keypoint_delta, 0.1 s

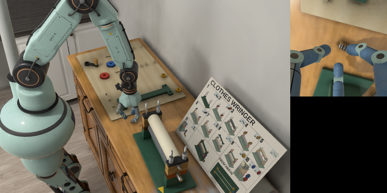R -58 1012 995, 0 100 0, 99 0 17, 31, tips 0 -24 147, 20 11 147, -21 12 146. Base. Camera 1061, 0 67 74, 100 -1 0

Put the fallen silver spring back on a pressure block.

R499518502496501499504501504t500500500i499500500m501500500 B500500500
